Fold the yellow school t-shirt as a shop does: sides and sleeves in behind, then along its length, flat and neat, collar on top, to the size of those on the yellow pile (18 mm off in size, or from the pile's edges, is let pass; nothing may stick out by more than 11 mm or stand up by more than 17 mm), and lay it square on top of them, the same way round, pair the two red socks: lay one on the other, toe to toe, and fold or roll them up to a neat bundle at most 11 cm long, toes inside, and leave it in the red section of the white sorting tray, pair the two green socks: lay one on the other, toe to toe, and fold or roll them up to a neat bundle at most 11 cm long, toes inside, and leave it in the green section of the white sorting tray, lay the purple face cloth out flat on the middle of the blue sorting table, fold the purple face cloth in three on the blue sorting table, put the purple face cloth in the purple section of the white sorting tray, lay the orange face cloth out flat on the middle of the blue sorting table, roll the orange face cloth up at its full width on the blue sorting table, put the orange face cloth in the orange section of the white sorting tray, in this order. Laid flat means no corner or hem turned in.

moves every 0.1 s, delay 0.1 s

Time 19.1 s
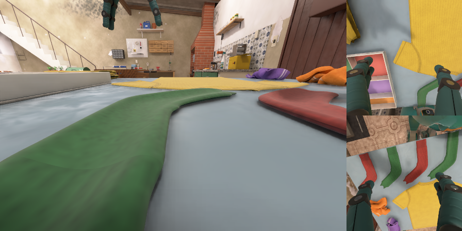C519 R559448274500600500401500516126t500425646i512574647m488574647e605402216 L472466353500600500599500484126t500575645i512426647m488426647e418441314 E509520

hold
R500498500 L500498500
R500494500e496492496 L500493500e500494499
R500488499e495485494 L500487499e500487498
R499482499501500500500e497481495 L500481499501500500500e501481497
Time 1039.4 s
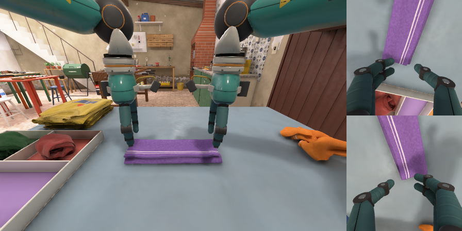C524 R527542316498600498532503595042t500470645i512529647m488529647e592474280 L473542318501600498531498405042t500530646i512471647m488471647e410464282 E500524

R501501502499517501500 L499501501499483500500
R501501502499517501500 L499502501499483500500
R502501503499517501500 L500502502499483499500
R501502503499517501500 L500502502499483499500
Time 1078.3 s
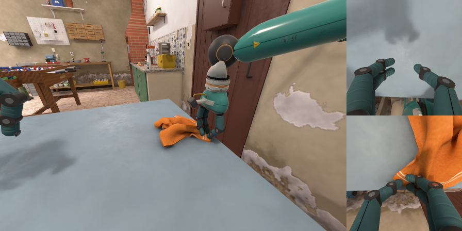C526 R528556334497600505457494590005t500488645i512511646m488511646e596477304 L429524288500600500592500538040t500529645i512472647m488472647e386451229 E477526

R501502490
R501502487
R501501486
R501502485
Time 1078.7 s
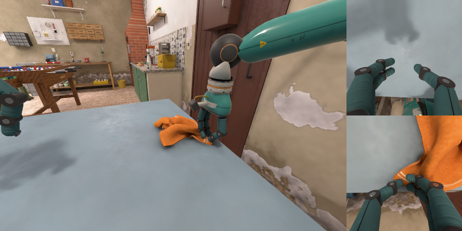C526 R529556329497600505457494590005t500489645i512511646m488511647e598476303 L429524288500600500592500538040t500529645i512472647m488472647e386451229 E477526

R501502486
R501502486i500500501
R501502487t500497501
R501501489
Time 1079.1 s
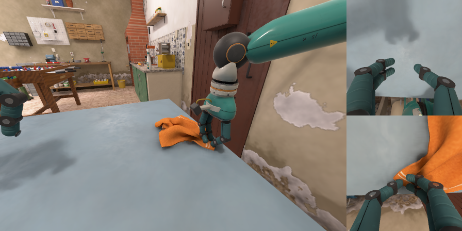C526 R529556324497600506457494590005t500489645i512512647m488511647e600476302 L429524288500600500592500538040t500529645i512472647m488472647e386451229 E477526

R501502491i500499500
R500502493t500497501
R500501495
Rt500497501
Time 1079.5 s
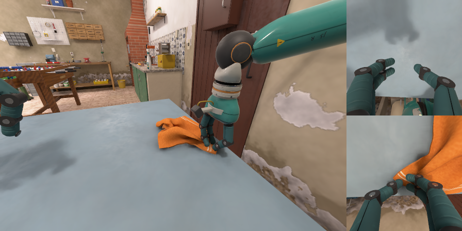C526 R529556321497600505457494590005t500488645i512511647m488511647e600476302 L429524288500600500592500538040t500529645i512472647m488472647e386451229 E477526

Rt500497501
Rt500497501i500500499
hold
R500499500t500493501i500504499m500504500
R500497499t500492501i500505500m500505500
R500494500500501500500t500490500i500506500m500507500
R500493500500505500500t500484499i500512500m500512500
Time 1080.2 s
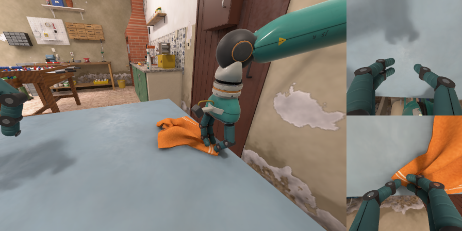C526 R529555320498600505457494590015t500482646i512514646m488514646e601476302 L429524288500600500592500538040t500529645i512472647m488472647e386451229 E477526

R499492500500510500500t500491499
R499494500500513500500t500497500i500508501
R499495501499515500500t500502500
R499496500499516500500
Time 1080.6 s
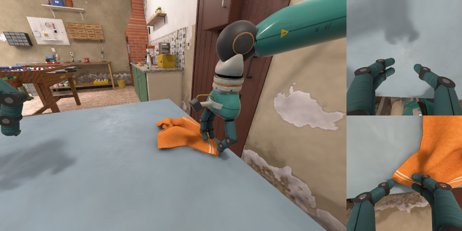C526 R529552320498600505471494596035t500472645i512525646m488524647e600475302 L429524288500600500592500538040t500529645i512472647m488472647e386451229 E477526

R499496500499516500500
R500497499499515500500
R500497500500515500500
R500498500500516500500
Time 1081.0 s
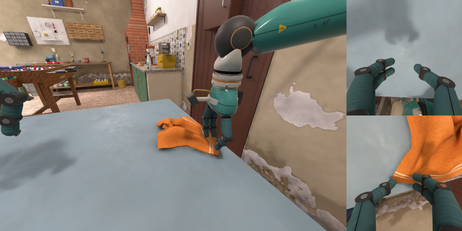C526 R529551320499600504494496600035t500473645i512525647m488525647e600475302 L429524288500600500592500538040t500529645i512472647m488472647e386451229 E477526

R500498500499516500500
R500498500499515500500
R500499501499515500500
R500500500499514500500
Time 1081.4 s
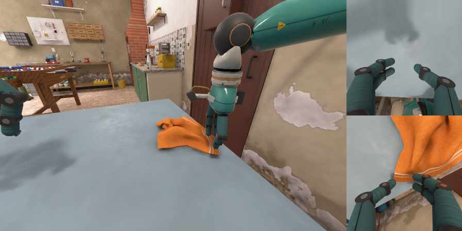C526 R529550320500600504515496599035t500473645i512525647m488525647e600475302 L429524288500600500592500538040t500529645i512472647m488472647e386451229 E477526

R500500500500511500500
R500499500500508500500
R500499500500505500500
R500500500500503500500
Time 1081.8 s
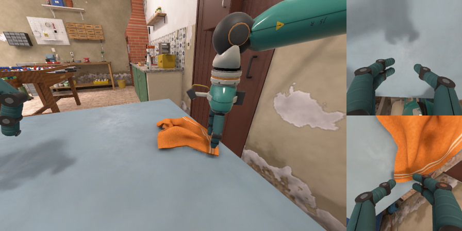C526 R528549320501600503532497595035t500473645i512525647m488525647e599475303 L429524288500600500592500538040t500529645i512472647m488472647e386451229 E477526

hold
hold
R499501499
R498503499
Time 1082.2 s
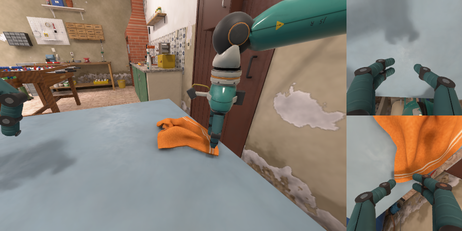C526 R528550320501600503534497594035t500473645i512525647m488525647e599476303 L429524288500600500592500538040t500529645i512472647m488472647e386451229 E477526

R497505497500500499500
R497507496
R496507496
R497508497500501500500
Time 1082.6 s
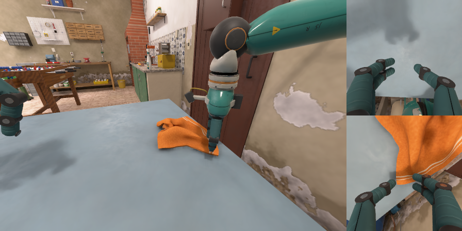C526 R527552319502600503534497594035t500473645i512525647m488525647e598477303 L429524288500600500592500538040t500529645i512472647m488472647e386451229 E477526

R498508498
R499507499
R499505499
R499504499
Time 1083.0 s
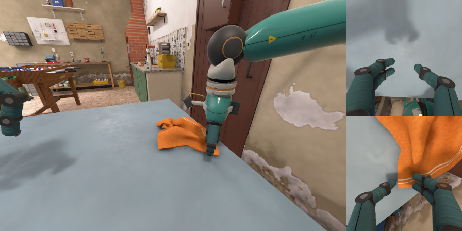C526 R526555318502600503535497594035t500473645i512525647m488525647e597479303 L429524288500600500592500538040t500529645i512472647m488472647e386451229 E477526

hold
R500501500
hold
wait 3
R500501500
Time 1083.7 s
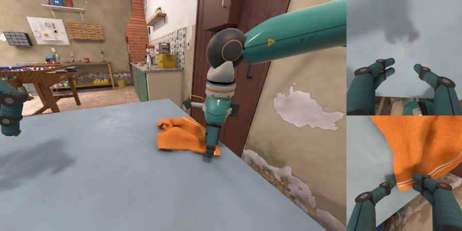C526 R526556318502600503535497594035t500473645i512525647m488525647e597480303 L429524288500600500592500538040t500529645i512472647m488472647e386451229 E477526

R500502500
R500503500
R500503500
R500503500
